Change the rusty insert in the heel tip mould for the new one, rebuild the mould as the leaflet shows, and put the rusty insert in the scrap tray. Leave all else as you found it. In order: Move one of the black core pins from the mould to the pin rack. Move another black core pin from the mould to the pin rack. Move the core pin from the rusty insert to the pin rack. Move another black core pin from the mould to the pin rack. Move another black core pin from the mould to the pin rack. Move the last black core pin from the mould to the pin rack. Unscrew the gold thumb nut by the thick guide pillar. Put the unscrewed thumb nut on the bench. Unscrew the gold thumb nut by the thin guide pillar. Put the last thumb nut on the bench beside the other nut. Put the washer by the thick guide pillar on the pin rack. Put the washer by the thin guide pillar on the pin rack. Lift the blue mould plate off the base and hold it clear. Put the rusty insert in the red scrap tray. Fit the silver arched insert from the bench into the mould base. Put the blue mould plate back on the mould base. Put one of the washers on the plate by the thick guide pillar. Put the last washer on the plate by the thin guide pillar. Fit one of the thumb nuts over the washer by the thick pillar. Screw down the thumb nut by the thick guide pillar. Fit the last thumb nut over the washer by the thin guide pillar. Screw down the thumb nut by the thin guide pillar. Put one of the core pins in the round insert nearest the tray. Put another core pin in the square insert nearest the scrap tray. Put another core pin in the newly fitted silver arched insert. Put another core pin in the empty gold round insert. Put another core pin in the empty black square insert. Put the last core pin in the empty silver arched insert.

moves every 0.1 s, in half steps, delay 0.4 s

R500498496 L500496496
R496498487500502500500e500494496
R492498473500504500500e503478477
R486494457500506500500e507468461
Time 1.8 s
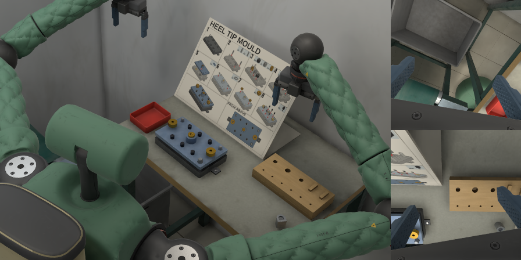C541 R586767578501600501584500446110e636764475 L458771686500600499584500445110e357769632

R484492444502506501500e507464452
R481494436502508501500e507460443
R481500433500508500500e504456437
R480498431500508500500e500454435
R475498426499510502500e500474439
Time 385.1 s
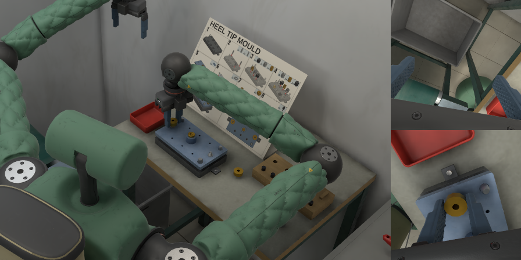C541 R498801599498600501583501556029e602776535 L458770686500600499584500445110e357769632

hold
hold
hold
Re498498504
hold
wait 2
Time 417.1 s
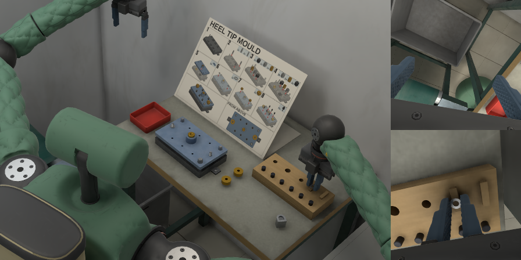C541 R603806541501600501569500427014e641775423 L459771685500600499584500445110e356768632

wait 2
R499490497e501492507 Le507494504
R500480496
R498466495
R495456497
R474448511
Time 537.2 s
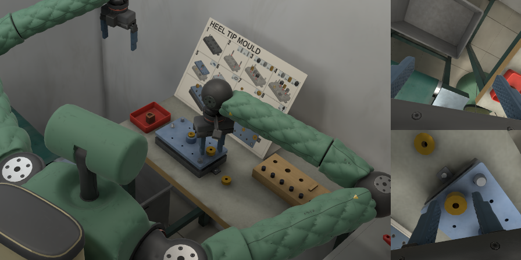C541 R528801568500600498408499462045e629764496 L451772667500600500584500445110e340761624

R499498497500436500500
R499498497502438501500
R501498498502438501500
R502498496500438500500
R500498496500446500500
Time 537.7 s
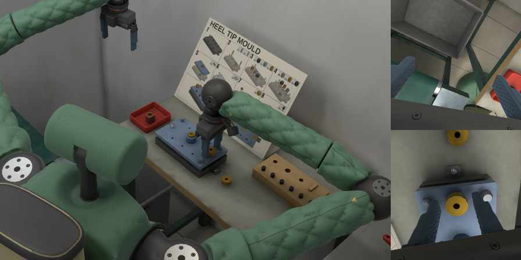C541 R529801568501600498439499421045e629768497 L451772667500600500584500445110e340761624

R499496497500470500500
hold
hold
hold
hold
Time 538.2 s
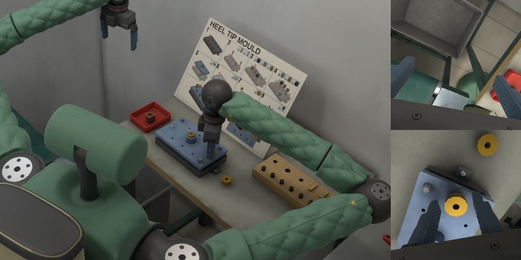C541 R528801568501600499488500401045e629772498 L451772667500600500584500445110e340761624

hold
hold
R499498497500500500496
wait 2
R502498496500500500496
hold
R501498498500500500496
hold
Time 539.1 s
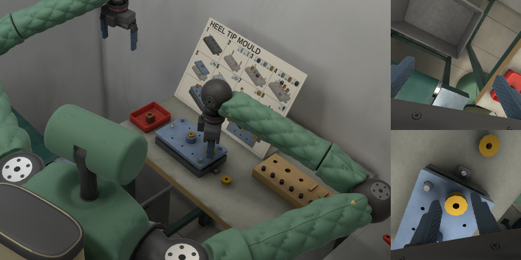C541 R528801568501600499488499401041e628772498 L451772667500600500584500445110e340761624

R499498497500500500496
hold
R499496497502500501496
hold
R499496497500500500496
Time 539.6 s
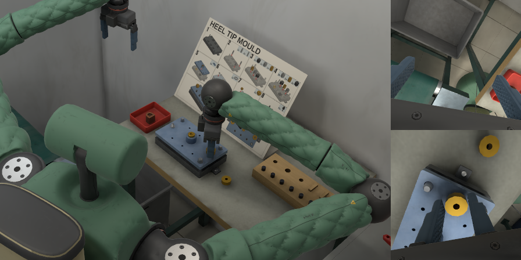C541 R528801568501600499488499401030e628772498 L451772667500600500584500445110e340761624

hold
R501496498500500500505
hold
hold
hold
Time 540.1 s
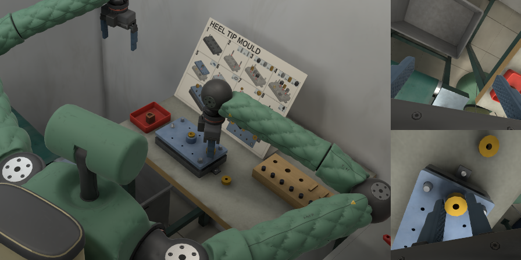C541 R528801568502600499488499401029e629772498 L451772667500600500584500445110e340761624

hold
hold
hold
hold
hold
R499496497
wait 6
R499496497500512500500
R499496497500544500500
R500496496500570500500
R500498496500580500500
R501498498500582500500
R501496498500580500500
R501496498500580500500
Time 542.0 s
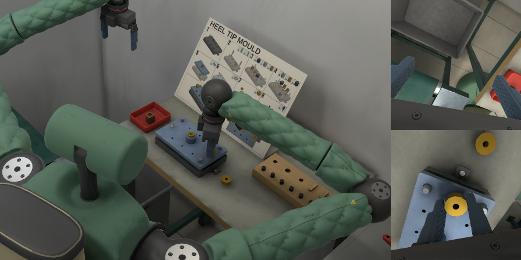C541 R528801568501600499468499405029e629771498 L451772667500600500584500445110e340761624

R501498498500582500500
R501498498501582498500
R501498498501580498500
R501498498500580500500
R501496498500580500500
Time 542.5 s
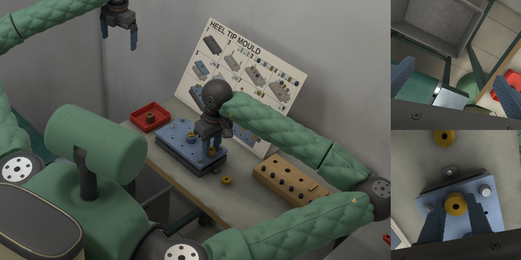C541 R529801568500600498412499452029e629768496 L451772667500600500584500445110e340761624

R501496498501582498500
R501496498501580498500
R501496498500582500500
R500496496498580499500
R500496496499580497500
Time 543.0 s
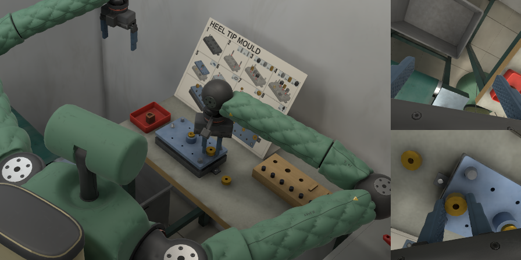C541 R529801568499600498403500524029e629764495 L451772667500600500584500445110e340761624

R500496496501582498500
R500496496500582500500
R500496496500582500500
R499496497500582500500
R499496497498568499500
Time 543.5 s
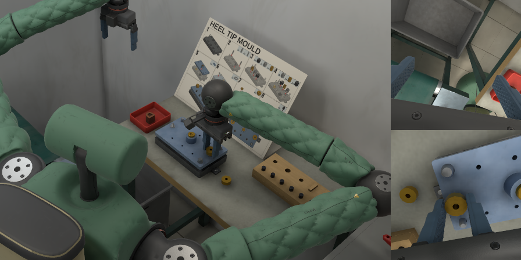C541 R528801568499600499439500580029e629761495 L451772667500600500584500445110e340761624

R499496497500538500500
hold
hold
R501498498500500500516
hold
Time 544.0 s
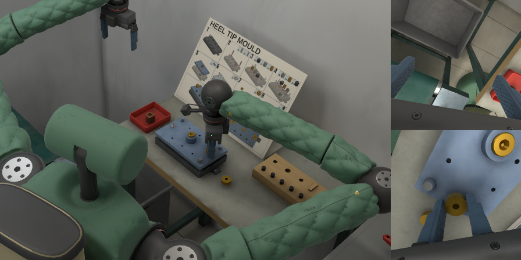C541 R528801568499600500507500600029e629757494 L451772667500600500584500445110e340761624

hold
hold
hold
hold
hold
hold
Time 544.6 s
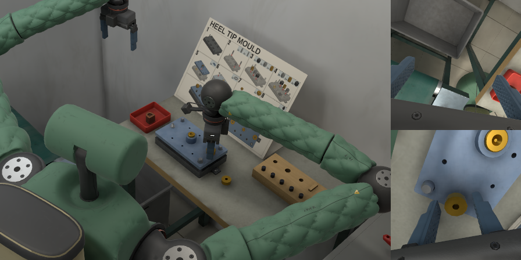C541 R528801568499600500512500599045e629757494 L451772667500600500584500445110e340761624

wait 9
R500496496500490500500
R500496496500466500500
R499498497502446501500
R501500498502438501500
R502498496500438500500
R500496496500436500500
R499498497500438500500
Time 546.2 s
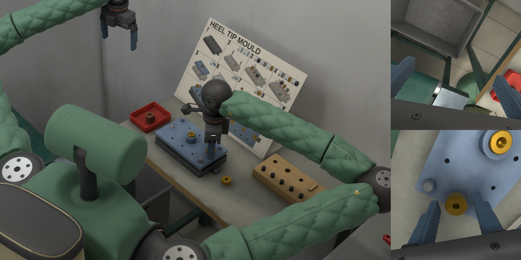C541 R528801568499600499495500600045e629759494 L451772667500600500584500445110e340761624

R501498498500438500500
R501496498500438500500
R501498498502438501500
R499498497501438503500
R501498498500438500500
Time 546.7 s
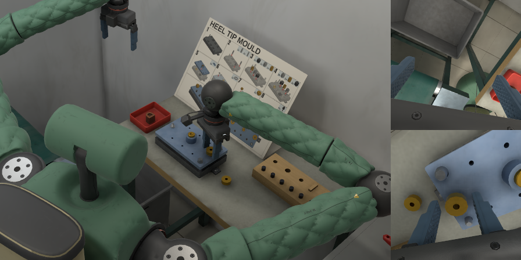C541 R528801567499600499446500584045e629762495 L451772667500600500584500445110e340761624

R501496498500438500500
R499498497500436500500
R499498497500438500500
R499498497500436500500
R502498496502436501500
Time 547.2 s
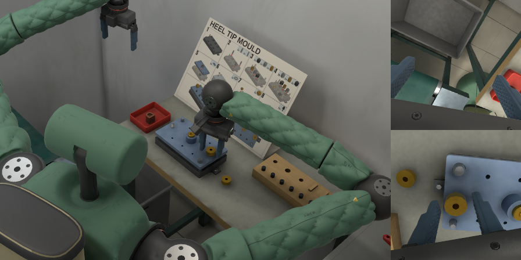C541 R529801568499600498407500535045e629767496 L451772667500600500584500445110e340761624

R500498496502438501500
R500498496500438500500
R499496497500438500500
R501498498499438502500
R501498498499436502500
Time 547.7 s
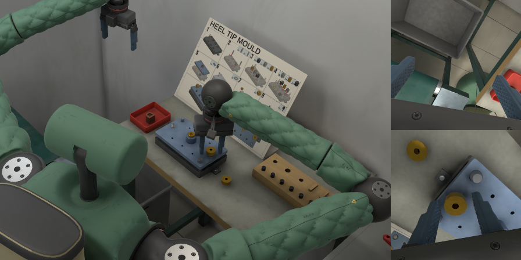C541 R529801568500600498402499478045e629772497 L451772667500600500584500445110e340761624

R501498498500438500500
R499496497500438500500
R499498497500438500500
R501498498502438501500
R501498498502438501500
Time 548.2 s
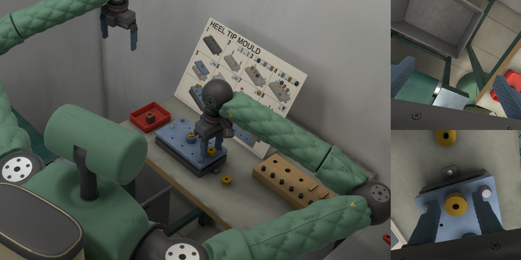C541 R528801568500600498431499428045e628775499 L451772667500600500584500445110e340761624

R502498496500446500500
R502498496500470500500
hold
hold
hold
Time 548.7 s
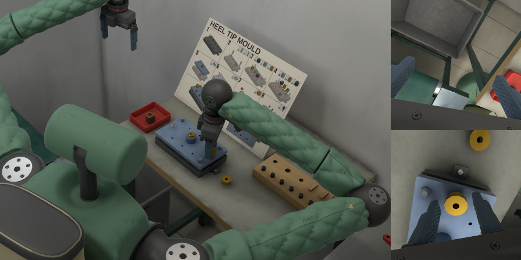C541 R528801568501600499475499403045e628778500 L451772667500600500584500445110e340761624

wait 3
R499496497500500500496
hold
hold
R501498498500500500496
hold
R501498498500500500496
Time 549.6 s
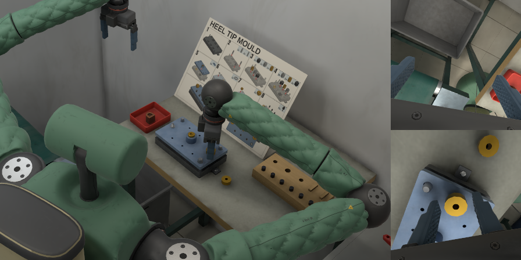C541 R528801568501600499488499401045e628779500 L451772667500600500584500445110e340761624

hold
R500498496500500500496
hold
R499498497500500500496
hold
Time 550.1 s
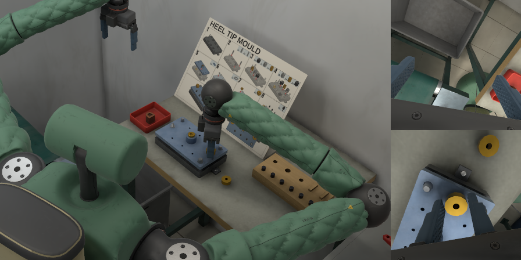C541 R528801568501600498488499401033e628779500 L451772667500600500584500445110e340761624

R499498497502500501496
hold
R501498498500500500505
hold
hold
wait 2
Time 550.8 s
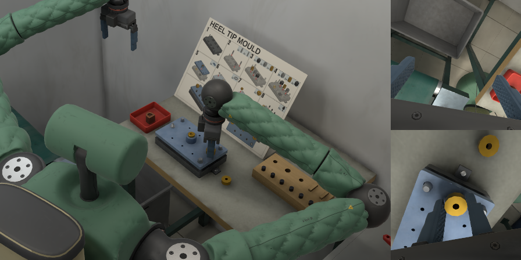C541 R528801568501600499488499401029e628779500 L451772667500600500584500445110e340761624

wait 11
R500496496500512500500
R500498496500542500500
R500498496500568500500
R501496498500580500500
R501496498500582500500
R501496498500580500500
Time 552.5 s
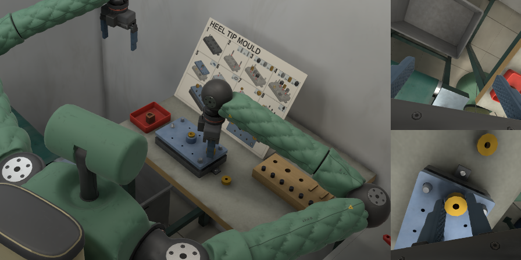C541 R528801568501600499475499403029e628778500 L451772667500600500584500445110e340761624

R499496497500580500500
R499496497501582498500
R499496497500580500500
R499496497500580500500
R499496497498580499500
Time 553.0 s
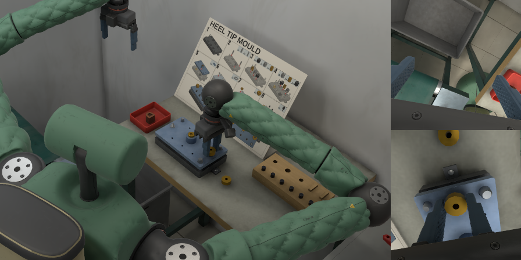C541 R529801568500600498416499446029e628775498 L451772667500600500584500445110e340761624

R499496497500580500500
R500496496501580498500
R502496496501580498500
R500496496498582499500
R501496498498582499500
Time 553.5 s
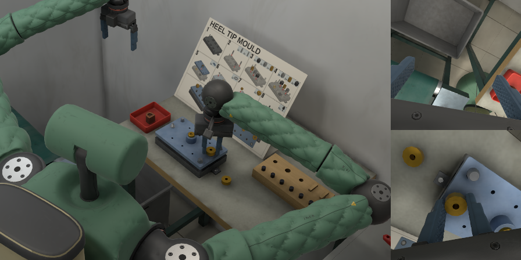C541 R529802568499600498402499517029e629772497 L451772667500600500584500445110e340761624

R501496498500580500500
R501496498500580500500
R501496498501580498500
R502496496501580498500
R501496498498582499500
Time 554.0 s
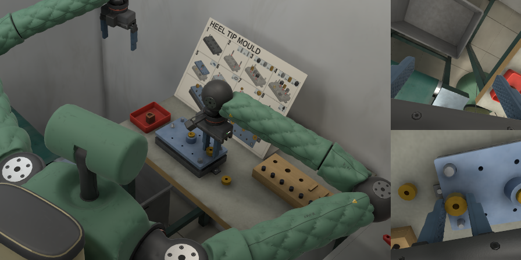C541 R528802568498600499440500580029e629769496 L451772667500600500584500445110e340761624

R502496496500568500500
R499496497500540500500
hold
hold
hold
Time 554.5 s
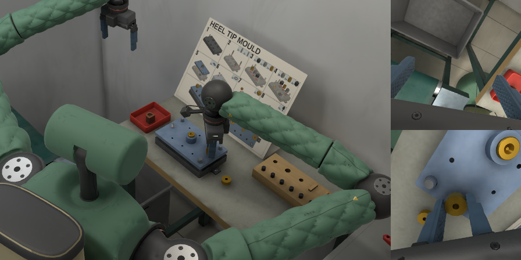C541 R528802568499600500506500600029e629765496 L451772667500600500584500445110e340761624

R499498497500500500516
hold
hold
hold
hold
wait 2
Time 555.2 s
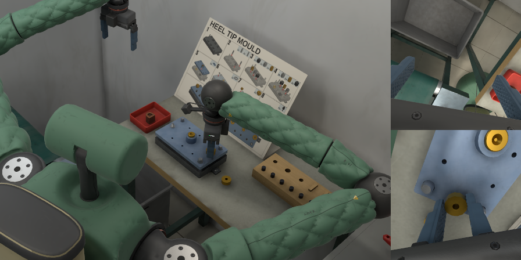C541 R528802568499600500512500599033e629764496 L451772667500600500584500445110e340761624

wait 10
R502496496500490500500
R502496496500466500500
R501498498502446501500
R501498498502438501500
R501498498500438500500
R499498497500438500500
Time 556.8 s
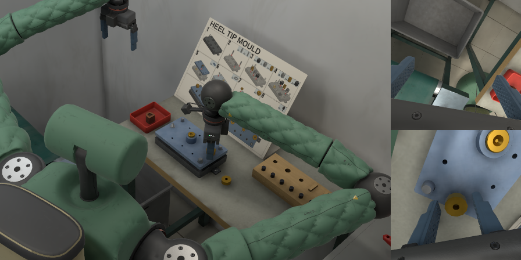C541 R528801567499600500506501600045e629765496 L451772667500600500584500445110e340761624

R499498497500438500500
R500496496500438500500
R500498496500438500500
R499498497500436500500
R501498498501436503500
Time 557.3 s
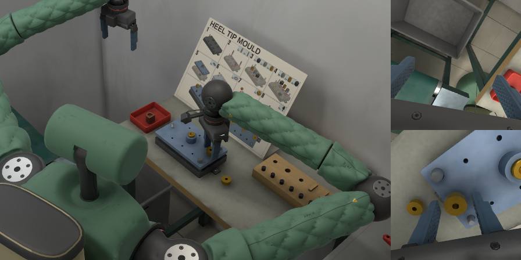C541 R528802568499600499457500590045e629768497 L451772667500600500584500445110e340761624

R501498498501438503500
R501498498500438500500
R499498497500436500500
R499498497500436500500
R501498498502438501500
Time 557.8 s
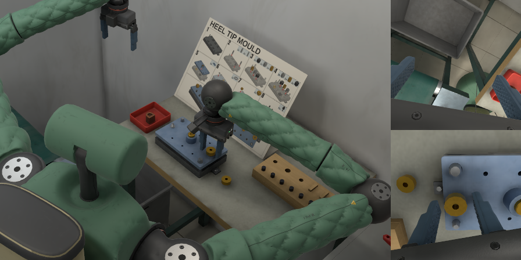C541 R529802568498600498411499547045e629773497 L451772667500600500584500445110e340761624

R501496498502438501500
R502496496500438500500
R502498496500438500500
R499498497500438500500
R499498497500436500500
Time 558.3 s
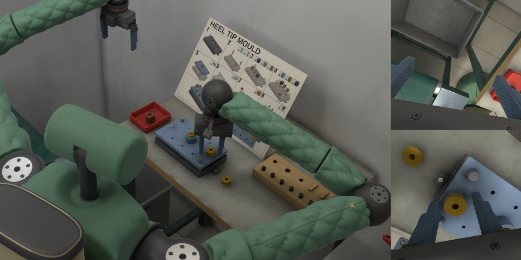C541 R528802568499600498401499490045e628777499 L451772667500600500584500445110e340761624

R501498498500438500500
R502498496502440501500
R502498496502440501500
R500496496500436500500
R499496497499438502500
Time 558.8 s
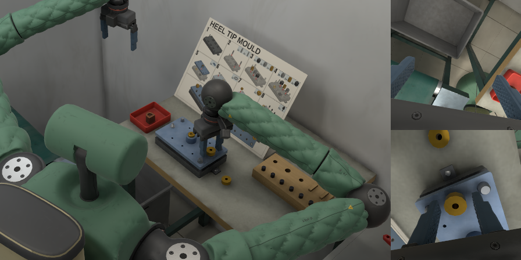C541 R528802568501600498423499437045e628780500 L451772667500600500584500445110e340761624

R499498497499436502500
R499498497500448500500
R499498497500470500500
hold
hold
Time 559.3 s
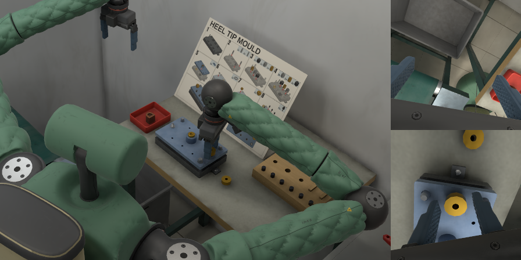C541 R528801568501600498464499407045e627783501 L451772667500600500584500445110e340761624

hold
hold
hold
hold
R501496498500500500496
hold
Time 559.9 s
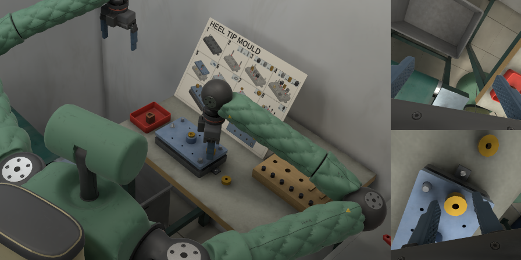C541 R528802568501600498488498401045e627784501 L451772667500600500584500445110e340761624

R499498497500500500496
hold
R501498498502500501496
hold
R502498496500500500496
hold
R499498497501500498496
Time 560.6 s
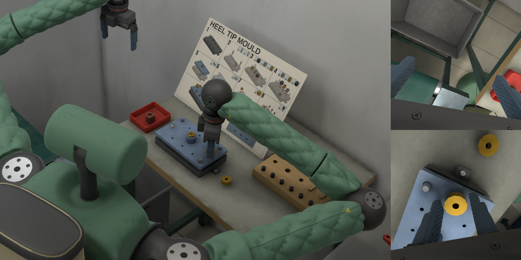C541 R528802568501600498488498401033e627784501 L451772667500600500584500445110e340761624

hold
R499498497500500500496
hold
R499496497500500500505
hold
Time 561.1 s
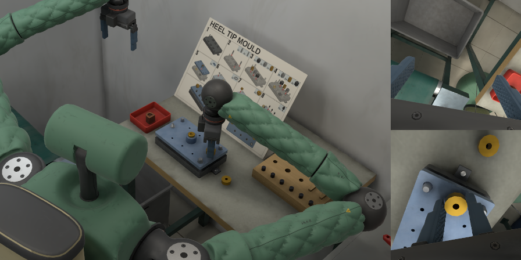C541 R528802568501600499488499401029e627784501 L451772667500600500584500445110e340761624

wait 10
R501496498
hold
hold
hold
hold
R501496498500514500500
R501498498500544500500
R499498497500570500500
R500498496500580500500
R500498496500580500500
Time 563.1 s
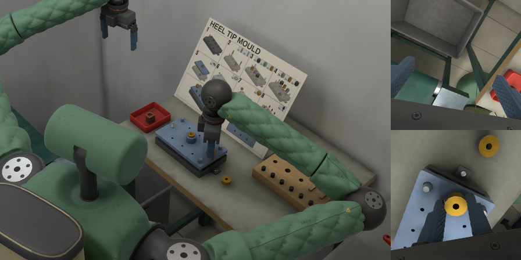C541 R528802568501600498485499401029e627784501 L451772667500600500584500445110e340761624

R502498496500580500500
R499496497500582500500
R499496497500582500500
R499496497500582500500
R501496498501580498500
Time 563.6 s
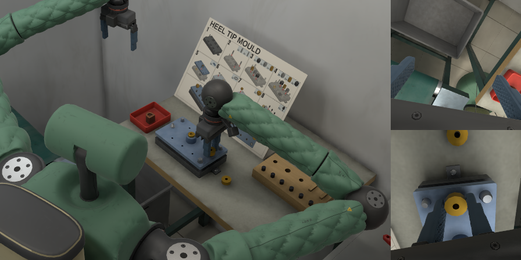C541 R529802568500600498425499434029e628781500 L451772667500600500584500445110e340761624

R501496498501582498500
R501496498500580500500
R501496498500582500500
R501496498498580499500
R502496496498580499500
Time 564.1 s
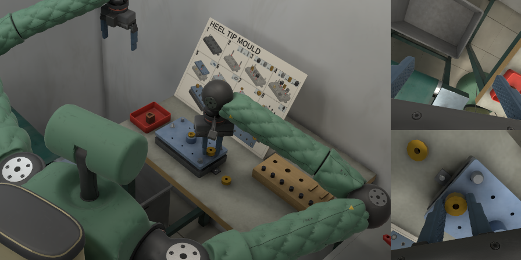C541 R529802568499600498400499502029e628778499 L451772667500600500584500445110e340761624

R500496496501582498500
R500496496501582498500
R500496496500582500500
R501496498500580500500
R501496498498582499500
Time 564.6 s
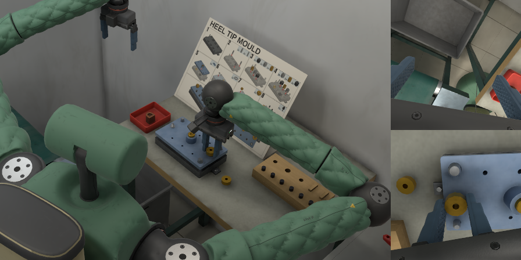C541 R528802568498600498423500564029e629776498 L451772667500600500584500445110e340761624

R501496498498580499500
R499496497500570500500
R499496497500538500500
hold
hold
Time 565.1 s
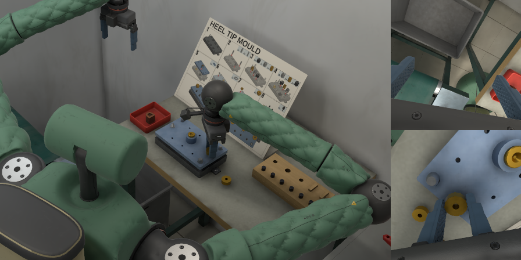C541 R528802568498600500496500600029e629771497 L451772667500600500584500445110e340761624

R499498497500500500516
hold
hold
hold
R502498496
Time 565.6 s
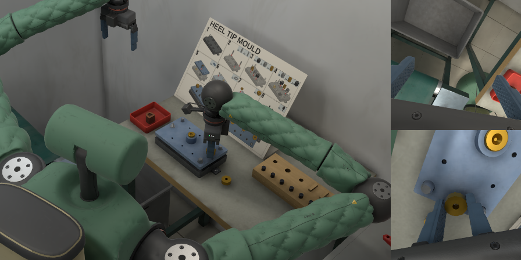C541 R528802568498600500512500599029e629770497 L451772667500600500584500445110e340761624

hold
hold
hold
hold
hold
hold
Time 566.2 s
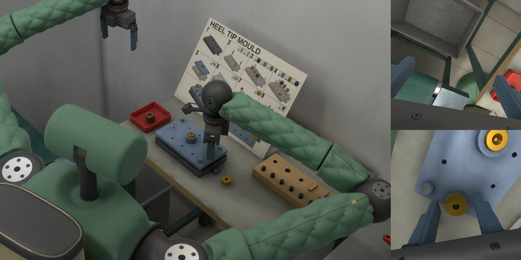C541 R528802568498600500512500599045e629770497 L451772667500600500584500445110e340761624

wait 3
R501496498500490500500
R501496498500466500500
R499498497502446501500
R499498497502438501500
R501498498500438500500
R501498498500438500500
R499498497500438500500
R499496497500438500500
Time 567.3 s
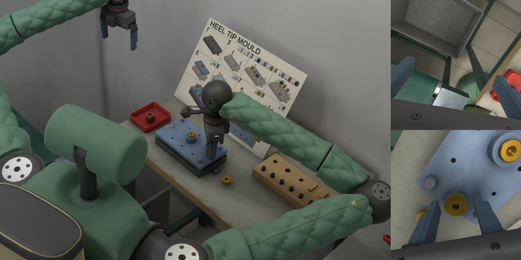C541 R528802568498600500479500598045e629772497 L451772667500600500584500445110e340761624

R501496498502436501500
R501498498502436501500
R502498496500438500500
R500498496500438500500
R499498497500438500500
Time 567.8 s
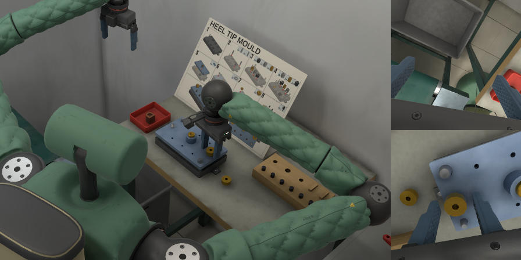C541 R528802568498600498433500574045e628775499 L451772667500600500584500445110e340761624

R501498498500436500500
R501496498499438502500
R502498496499440502500
R500498496502438501500
R499498497502436501500
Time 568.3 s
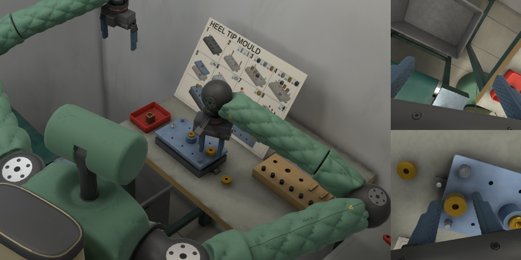C541 R528802568499600498403500524045e628779499 L451772667500600500584500445110e340761624

R499496497500438500500
R501498498500438500500
R502498496500436500500
R502498496500436500500
R499496497500438500500
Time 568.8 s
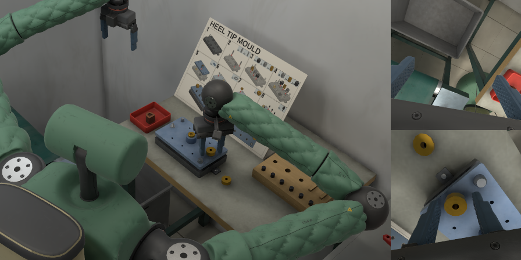C541 R528802568500600497407499463045e627782501 L451772667500600500584500445110e340761624

R499498497502438501500
R499498497502438501500
R502498496500438500500
R501498498500438500500
R501498498500448500500
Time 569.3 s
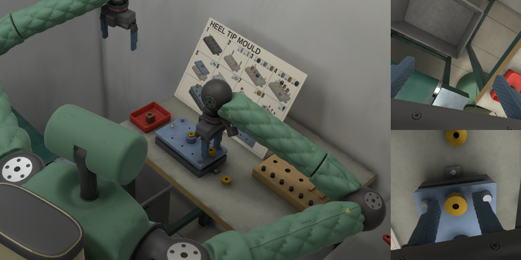C541 R528802568501600498443499418045e626785502 L451772667500600500584500445110e340761624

R501498498500470500500
hold
hold
R500496496
hold
